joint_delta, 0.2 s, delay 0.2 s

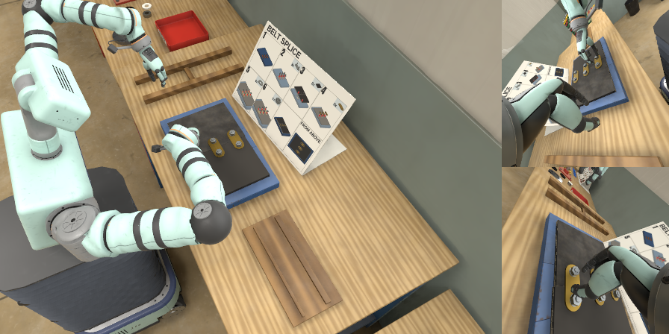R joints 114 59 -88 127 84 -54 67, 442 -2 924, 2 3 -100, 59 81 4, 17, tips 13 19 104, 13 60 105, 5 37 63. L joints 119 106 -93 126 144 -64 -10, 426 247 1000, 0 -1 -100, -43 90 -1, 17, tips 13 -19 104, 13 -60 105, 5 -36 62. Torso joints 152. Base. Camera 287 -716 1887, 25 50 -83, 90 -44 0

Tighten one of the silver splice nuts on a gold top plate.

R483494509441642582181500m500500500 L501500501500501499501499t500500500i500500500m500500499
